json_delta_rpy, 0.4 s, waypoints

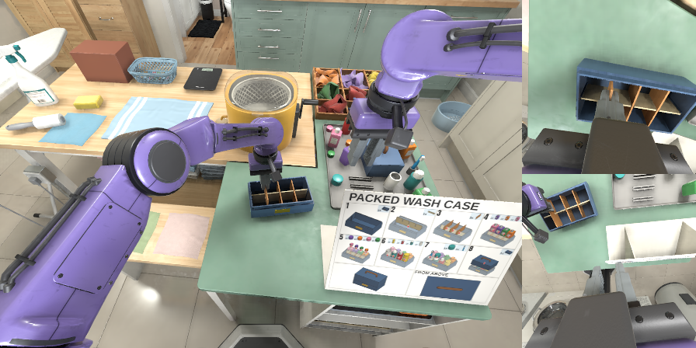R 443 -201 351, 0 0 -100, 0 -100 0, 22. L 571 -13 80, -7 -1 -100, 13 -99 0, 2. Base. Head 0 52. Camera 125 0 703, 62 0 -79, 0 -100 0

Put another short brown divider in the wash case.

{"right": {"position": {"x": 0.1, "y": -0.1, "z": -0.1}}, "left": {"position": {"x": -0.4, "y": 0.0, "z": -9.7}, "grip": 0.00}, "head": {"pan": 0.1, "tilt": 0.0}}
